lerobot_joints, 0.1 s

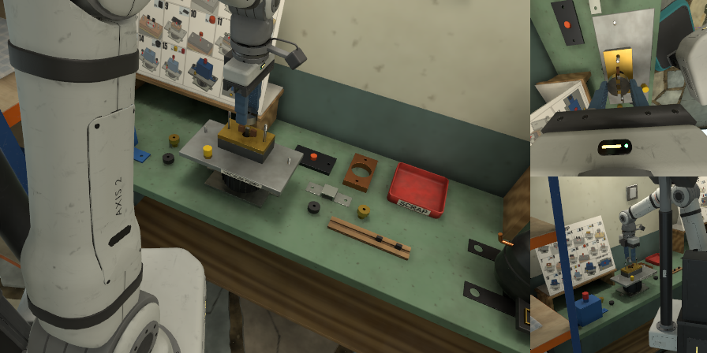R joints -65 12 109 0 60 -84, 252 415 191, 0 0 -100, -51 -86 0, 39. Torso joints 455. Base. Camera 206 -188 648, 11 68 -72, 99 -8 8
{"j1.pos": -65.2, "j2.pos": 11.7, "j3.pos": 108.6, "j4.pos": 0.0, "j5.pos": 59.7, "j6.pos": -84.3, "grip.pos": 35, "t1.pos": 455.0, "forward.pos": 0.0, "left.pos": 0.0, "turn_left.pos": 0.0}

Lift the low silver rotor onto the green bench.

{"j1.pos": -67.8, "j2.pos": 11.3, "j3.pos": 106.1, "j4.pos": 0.0, "j5.pos": 62.6, "j6.pos": -75.2, "grip.pos": 28, "t1.pos": 455.0, "forward.pos": 0.1, "left.pos": 0.0, "turn_left.pos": 0.0}
